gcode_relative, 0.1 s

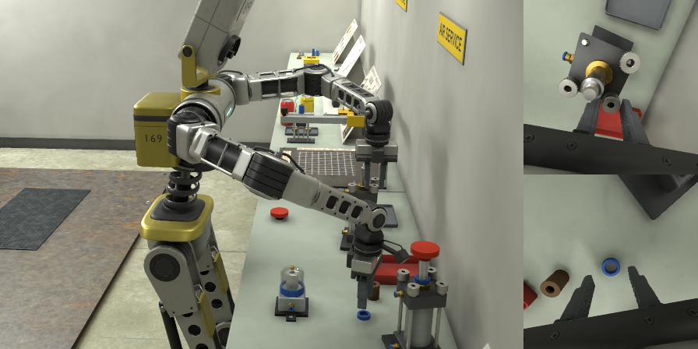R 476 -295 54, 0 0 -100, -28 -96 0, 50. L 507 82 197, 0 0 -100, 100 6 0, 29. Base. Camera 388 -1694 865, -10 93 -34, 99 11 0

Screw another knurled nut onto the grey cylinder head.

T2 G91 G1 X0.0 Y0.0 Z0.0 A0.0 B0.0 C11.9 S28.8
